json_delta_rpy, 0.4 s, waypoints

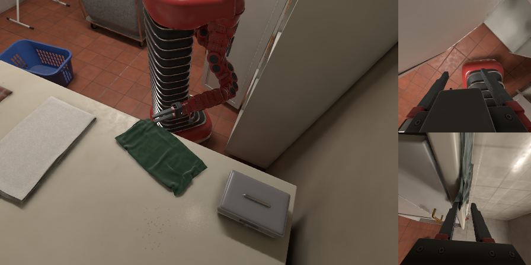R -330 -449 911, -99 -6 -10, -10 -1 99, 30. L 407 169 697, 0 0 -100, 0 -100 0, 80. Camera -451 -1032 1750, 29 45 -84, 92 -38 12

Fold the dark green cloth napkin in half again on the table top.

{"right": {"position": {"x": -15.4, "y": -1.6, "z": 0.6}, "rotation": {"roll": 0.0, "pitch": -0.2, "yaw": 0.2}}, "left": {"position": {"x": -0.2, "y": 0.0, "z": 0.1}}}
